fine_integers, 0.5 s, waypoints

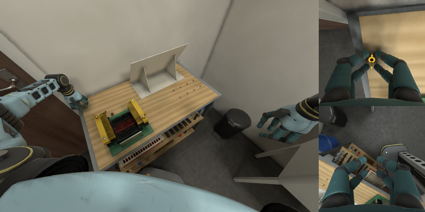R 355 -350 233, 0 0 -100, -99 11 0, 20, tips 18 -18 131, 19 18 131, -19 18 131, -19 -18 131. L 427 598 31, 0 0 -100, 64 -77 0, 10, tips 19 14 131, 19 -13 131, -19 -13 131, -19 13 131. Base. Head 11 54. Camera 124 15 611, 57 11 -81, 20 -98 0
35476,-35050,23320,-20959,23401,-48,2011,1821,-1838,13099,1857,1793,13092,-1857,1794,13104,-1857,-1830,13126,42654,59752,3103,-29541,-10661,6,1010,1868,1357,13084,1857,-1273,13090,-1857,-1303,13094,-1857,1279,13103,0,0,0,1991,9488

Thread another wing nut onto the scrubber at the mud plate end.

35491,-35027,23322,-20952,23393,-34,2017,1818,-1843,13096,1857,1843,13076,-1857,1760,13141,-1857,-1836,13122,42653,59757,3112,-29541,-10661,4,0,1869,498,13090,1857,-705,13102,-1857,-933,13020,-1857,805,13124,-11,6,-2,1964,9488
